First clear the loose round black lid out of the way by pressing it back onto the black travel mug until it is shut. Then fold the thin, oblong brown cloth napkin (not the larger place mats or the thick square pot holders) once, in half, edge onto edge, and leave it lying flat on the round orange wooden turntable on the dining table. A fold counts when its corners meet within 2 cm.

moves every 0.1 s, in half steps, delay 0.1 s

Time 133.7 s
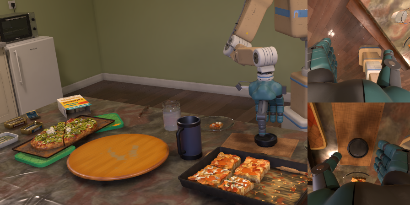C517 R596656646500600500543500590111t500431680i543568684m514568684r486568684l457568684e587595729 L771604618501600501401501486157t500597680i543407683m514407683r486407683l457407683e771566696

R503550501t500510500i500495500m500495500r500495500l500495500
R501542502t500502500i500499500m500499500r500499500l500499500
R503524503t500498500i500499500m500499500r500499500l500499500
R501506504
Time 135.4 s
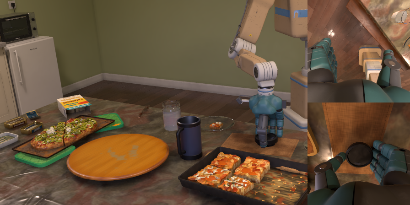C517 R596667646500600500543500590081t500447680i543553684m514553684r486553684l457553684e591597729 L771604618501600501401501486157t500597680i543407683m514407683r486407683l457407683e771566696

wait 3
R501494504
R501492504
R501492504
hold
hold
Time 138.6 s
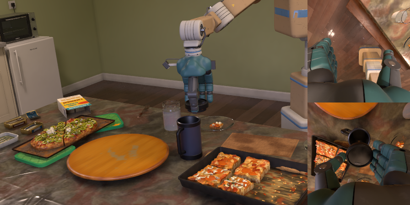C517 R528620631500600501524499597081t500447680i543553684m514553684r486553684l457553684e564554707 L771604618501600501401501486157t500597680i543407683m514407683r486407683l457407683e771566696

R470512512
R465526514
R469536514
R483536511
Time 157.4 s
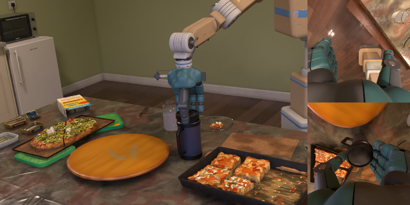C517 R519629632500600500525500597081t500447679i543553684m514553684r486553684l457553684e568551700 L771604618501600501401501487157t500597680i543407683m514407683r486407683l457407683e771566696

R506496515
R506496510
hold
hold
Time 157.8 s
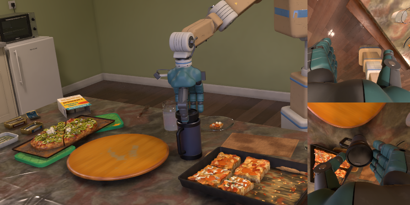C517 R519630633500600500524500597081t500447679i543553684m514553684r486553684l457553684e567552702 L771604618501600501401501486157t500597680i543407683m514407683r486407683l457407683e771566696

hold
hold
hold
R507496506
R507500506
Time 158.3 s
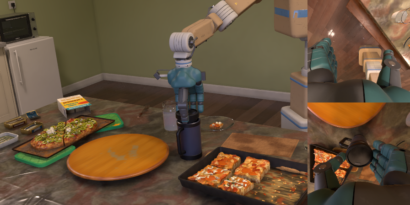C517 R519630633500600500524500597081t500447679i543553684m514553684r486553684l457553684e567552701 L771604618501600501401501486157t500597680i543407683m514407683r486407683l457407683e771566696

R507502508
R506502509
R506500509
R507498508
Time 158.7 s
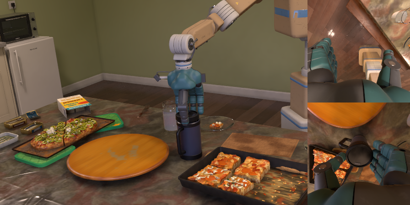C517 R519631633500600500524500597081t500447679i543553684m514553684r486553684l457553684e568552701 L771604618501600501401501486157t500597680i543407683m514407683r486407683l457407683e771566696

R507498508
hold
hold
hold
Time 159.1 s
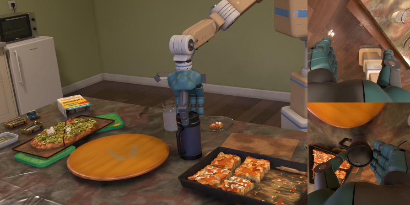C517 R519632633500600500524500597081t500447679i543553684m514553684r486553684l457553684e568551699 L771604618501600501401501486157t500597680i543407683m514407683r486407683l457407683e771566696

R506498510
R506502510
R506506510
R508508510
R508510510
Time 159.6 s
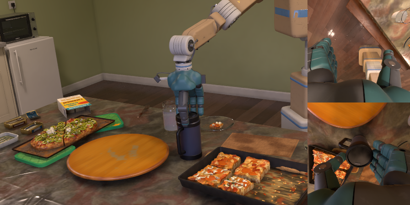C517 R519632633500600500524500597081t500447679i543553684m514553684r486553684l457553684e569550698 L771604618501600501401501486157t500597680i543407683m514407683r486407683l457407683e771566696

R508512510
R508512510
R506512510500500500500
R506514510
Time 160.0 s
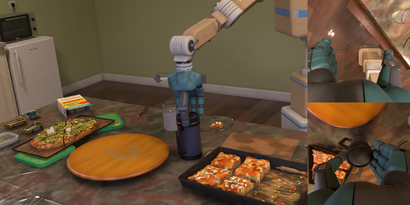C517 R519633633500600500524500597081t500447679i543553683m514553683r486553683l457553683e571548695 L771604618501600501401501486157t500597680i543407683m514407683r486407683l457407683e770566696

hold
hold
hold
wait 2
R502502510
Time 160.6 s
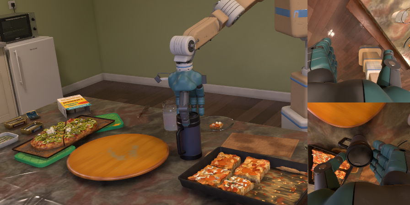C517 R519633633500600500524500597081t500447679i543553683m514553683r486553683l457553683e571547694 L771604618501600501401501486157t500597680i543407683m514407683r486407683l457407683e770566696

R502490510
R502484510
R504482509
hold
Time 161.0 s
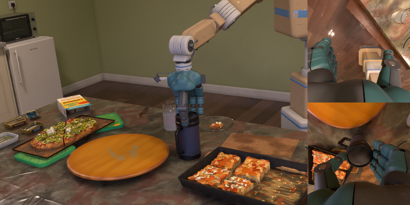C517 R518632633500600501525499597081t500447680i543553684m514553684r486553684l457553684e568551699 L770604617501600501401501487157t500597680i543407683m514407683r486407683l457407683e771566696

R512484508
R510488509
hold
hold
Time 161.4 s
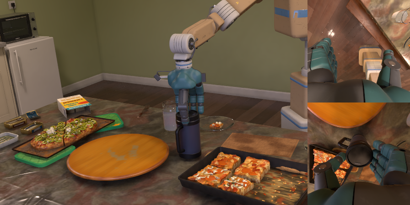C517 R519631633500600500524500597081t500447680i543553684m514553684r486553684l457553684e568551700 L771604618501600501401501486157t500597680i543407683m514407683r486407683l457407683e771566696

hold
hold
R508498510
R510504509t500518498i500491499m500491499r500491499l500491499
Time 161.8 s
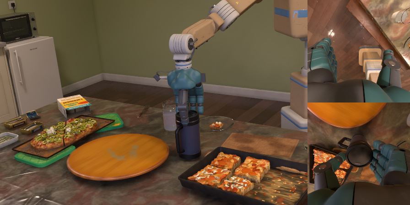C517 R519631633500600500524500597081t500447680i543553684m514553684r486553684l457553684e568551700 L771604618501600501401501487157t500597680i543407683m514407683r486407683l457407683e771566696

Rt500506500i500497500m500497500r500497500l500497500
R510494509t500499500i500501500m500501500r500501500l500501500
Rt500499500i500502500m500502500r500502500l500502500
Rt500499500i500502500m500502500r500502500l500502500
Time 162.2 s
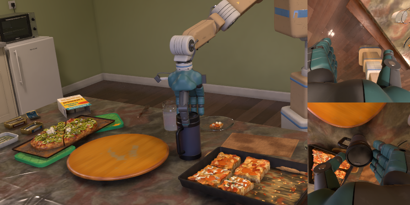C517 R519632633500600500524500597084t500444680i543554684m514554684r486554684l457554684e568551699 L771604618501600501401501486157t500597680i543407683m514407683r486407683l457407683e771566696

R506494510t500498500i500503500m500503500r500503500l500503500
Rt500493500i500505500m500506500r500506500l500505500
Rt500490500i500506500m500508500r500507500l500506500
Rt500490500i500504500m500505500r500504500l500504500
Rt500495501m500502500
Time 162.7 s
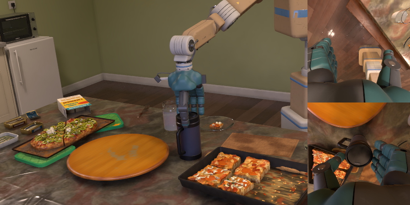C517 R519632633500600500524500597096t500438680i543560684m514560684r486560684l457560684e568551699 L771604618501600501401501486157t500597680i543407683m514407683r486407683l457407683e771566696

hold
Rt500501500
Rt500501500
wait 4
R508480510i500501500m500501500r500501500l500501500
R508464510
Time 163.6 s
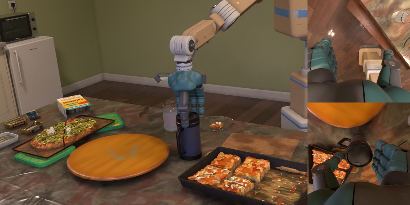C517 R519631633500600500524500597100t500435680i543561684m514561684r486561684l457561684e568552700 L771604618501600501401501487157t500597680i543407683m514407683r486407683l457407683e771566696

R511450511498498501500
R521446511498492501500t500503500i500497500m500497500r500497500l500497500
R542456514497482499500t500509500i500491500m500491500r500491500l500491500
R560474515499472498500t500512500i500488500m500488500r500488500l500488500
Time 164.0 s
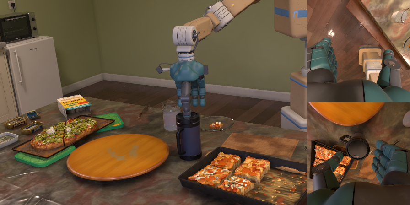C517 R524622634499600499517501598096t500437680i543559684m514559684r486559684l457559684e562554710 L771604618501600501401501486157t500597680i543407683m514407683r486407683l457407683e771566696

R569492518499466498500t500512500i500488500m500488500r500488500l500488500
R574500518499464498500t500512500i500488500m500488500r500488500l500488500
R574506518501464497500t500512500i500488500m500488500r500488500l500488500
R571508517501464497500t500512500i500488500m500488500r500488500l500488500
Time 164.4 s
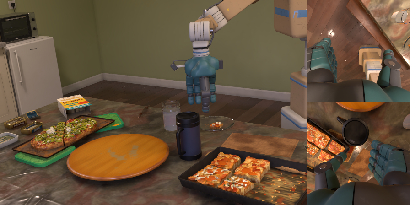C517 R539623637499600499491501600069t500449680i543544684m514544684r486544684l457544684e559559719 L771604618501600501401501486157t500597680i543407683m514407683r486407683l457407683e771566696

R573512516499464498500t500512500i500488500m500488500r500488500l500488500
R571514517499464498500t500512500i500488500m500488500r500488500l500488500
R569516516499464498500t500512500i500494500m500494500r500494500l500494500
R566520515499464498500t500511500i500495500m500495500r500495500l500495500
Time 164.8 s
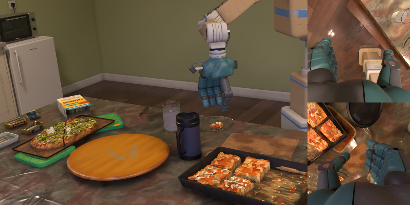C517 R554626640499600499464501593044t500461680i543531684m514531684r486531684l457531684e559565725 L771604618501600501401501487157t500597680i543407683m514407683r486407683l457407683e771566696

R566526515501464497500t500503500
R566528515501464497500t500509498i500494499m500494499r500494499l500494499
R564530515500464500500t500501500i500499500m500499500r500499500l500499500
R562532516500466500500t500508498i500497499m500497499r500497499l500497499
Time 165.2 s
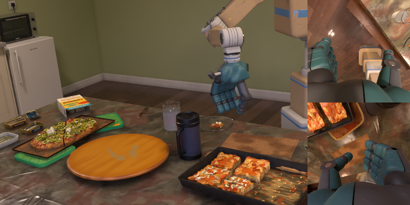C517 R568633643500600499440501580033t500468680i543527683m514527683r486527683l457527683e564574727 L771604618501600501401501486157t500597680i543407683m514407683r486407683l457407683e771566696

R562536514500468500500t500501500i500501500m500501500r500501500l500501500
R559540513499468498500t500503500i500499500m500499500r500499500l500499500
R555544513499470498500t500499501i500501501m500501501r500501501l500501501
R550544512500472500500
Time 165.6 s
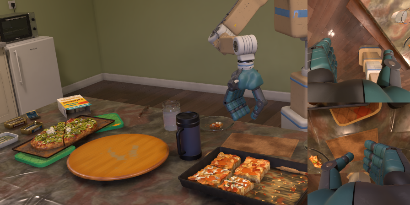C517 R580643645501600499422501563031t500471680i543527683m514527683r486527683l457527683e572583729 L771604618501600501401501486157t500597680i543407683m514407683r486407683l457407683e771566696

R545540510500476500500
R538536509500482500500
R527528509500486500500
R518520508498490501500
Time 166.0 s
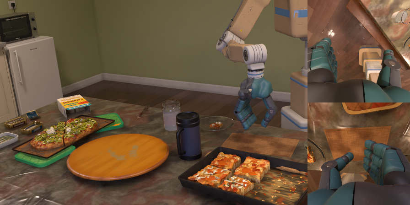C517 R588652647501600499414501550033t500470680i543528684m514528684r486528684l457528684e579590730 L771604618501600501401501486157t500597680i543407683m514407683r486407683l457407683e771566696

R510508505
hold
hold
hold
R499512503502500499500
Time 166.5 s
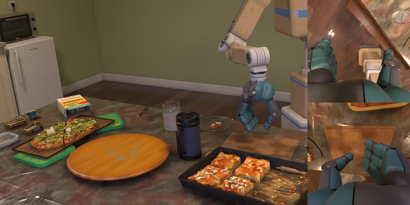C517 R590653647500600499413501549033t500470680i543528684m514528684r486528684l457528684e581591731 L771604618501600501401501486157t500597680i543407683m514407683r486407683l457407683e771566696

R496528501
R498538501
R500540500
R501536502500498500500
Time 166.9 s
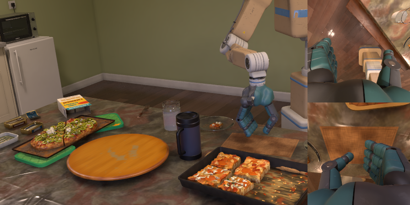C517 R589660647501600500413501549033t500470680i543528684m514528684r486528684l457528684e584593730 L771604618501600501401501486157t500597680i543407683m514407683r486407683l457407683e771566696

R500526504
R501512504
hold
hold
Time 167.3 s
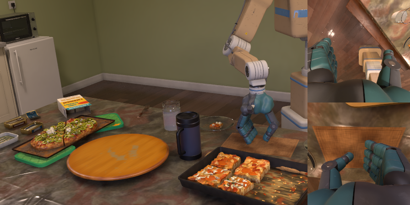C517 R589666647501600500412501548033t500470680i543528684m514528684r486528684l457528684e585594730 L771604618501600501401501486157t500597680i543407683m514407683r486407683l457407683e771566696

hold
R501500502
R501502502
R503504501
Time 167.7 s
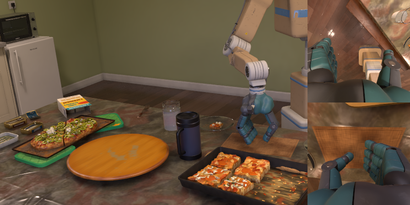C517 R589666647501600500412501548033t500470680i543528684m514528684r486528684l457528684e585595730 L771604618501600501401501486157t500597680i543407683m514407683r486407683l457407683e771566696

R503504501
R501504502
R501504502
R501504504
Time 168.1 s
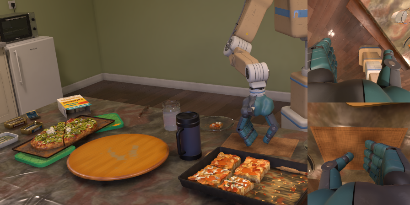C517 R589668647501600500412501548033t500470680i543528684m514528684r486528684l457528684e586595730 L771604618501600501401501486157t500597680i543407683m514407683r486407683l457407683e771566696

R501504504
hold
hold
Ri500500499m500500499
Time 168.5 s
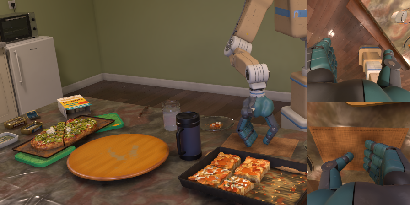C517 R589669647501600500412501548033t500470680i543528684m514528684r486528684l457528684e587595730 L771604618501600501401501486157t500597680i543407683m514407683r486407683l457407683e771566696

hold
Rr500500499
R503500501
R503502501
Rt500499500
R501504504i500499500m500499500
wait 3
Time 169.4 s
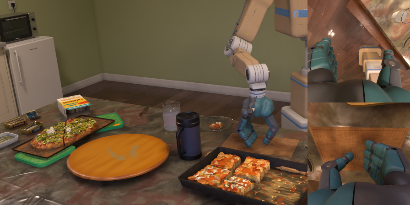C517 R589669647501600500412501548033t500469680i543528683m514528683r486528683l457528683e587595730 L771604618501600501401501486157t500597680i543407683m514407683r486407683l457407683e770566696

Rr500500501
R503504501i500501500m500501500
R506504500t500506499i500498500m500498500r500498500l500498500
R508504499t500513496i500495499m500495499r500495499l500495499
R508502499t500520493i500491498m500491498r500491498l500491498
R509502501t500521492i500490497m500490497r500490497l500490497
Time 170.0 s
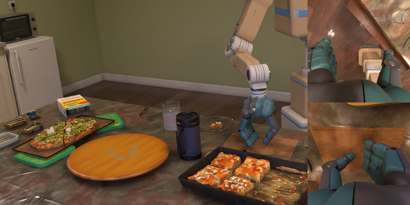C517 R589669646500600500412500548021t500478678i543524683m514524683r486524683l457524683e588595729 L771604618501600501401501486157t500597680i543407683m514407683r486407683l457407683e770566696

R509502501i500491498m500491498r500491498l500491498
R509500501t500492505i500502502m500502502r500502502l500502502
R509500501t500491507i500501503m500501503r500501503l500501503
R507500502i500500502m500500502r500500502l500500502
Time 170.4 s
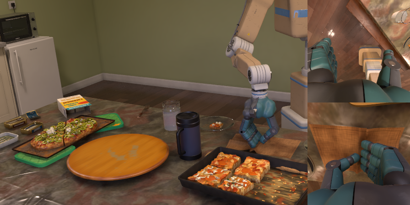C517 R591669645500600500412500548010t500484677i543520682m514520682r486520682l457520682e588596729 L771604618501600501401501486157t500597680i543407683m514407683r486407683l457407683e771566696

Rt500498501i500500501m500500501r500500501l500500501
Rt500510497i500495499m500495499r500495499l500495499
R503504503t500501500i500499500m500499500r500499500l500499500
Rt500504499i500498499m500498499r500498499l500498499
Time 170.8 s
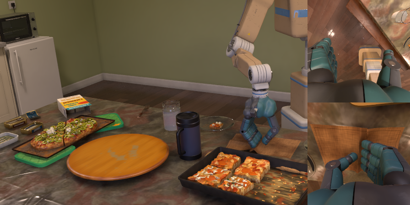C517 R591669645500600500412500548008t500484678i543518683m514518683r486518683l457518683e589596729 L771604618501600501401501486157t500597680i543407683m514407683r486407683l457407683e770566696

Rt500505498i500497499m500497499r500497499l500497499
Rt500503500i500498500m500498500r500498500l500498500
Rt500501500i500499500m500499500r500499500l500499500
Rt500498502i500501501m500501501r500501501l500501501
Rt500497502
Rt500497502
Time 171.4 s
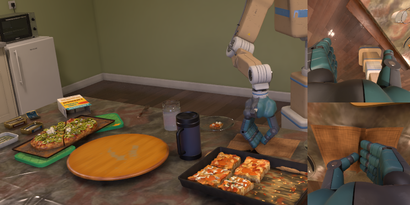C517 R591669645500600500412500548003t500487678i543516682m514516682r486516682l457516682e589596728 L771604618501600501401501486157t500597680i543407683m514407683r486407683l457407683e770566696

Rt500497501
hold
R501500504
R502490506
R502484506t500498501
R501484504t500495501i500502501m500502501r500502501l500502501
